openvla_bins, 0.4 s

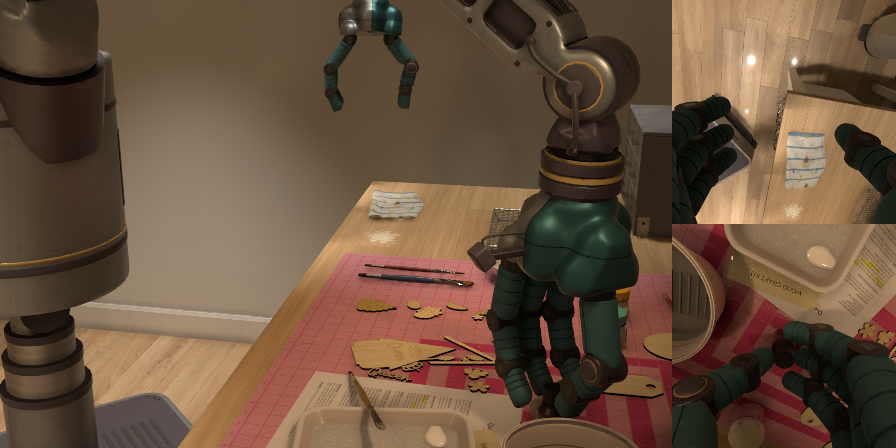R 249 181 980, -1 93 36, -37 -34 86, 23, tips 0 -27 232, 37 12 234, 0 25 234, -37 9 235. L 82 -302 2072, 0 95 30, 100 1 -5, 130, tips 0 81 232, 37 -77 235, 0 -77 235, -37 -78 235. Camera 558, -1 -95 -31

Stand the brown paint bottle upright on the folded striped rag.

128 128 128 128 128 128 8 128 133 126 128 128 127 128 126 127 128 125 127 128 128 128 128 128 128 165 128 128 128 128 128 128 128 128 128 128 128 128
